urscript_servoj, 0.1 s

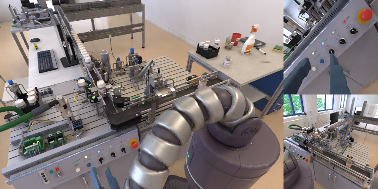R joints -30 34 -20 16 -66 29 24, 521 166 745, 67 -67 -31, -70 -45 -56, 64. Torso joints 258. Camera 219 498 1604, 24 -73 -64, -95 -31 -1
servoj([-0.5151, 0.5988, -0.3436, 0.2779, -1.1473, 0.5013, 0.4221])
rq_move(114)
set_torso([0.258])

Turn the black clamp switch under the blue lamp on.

halt
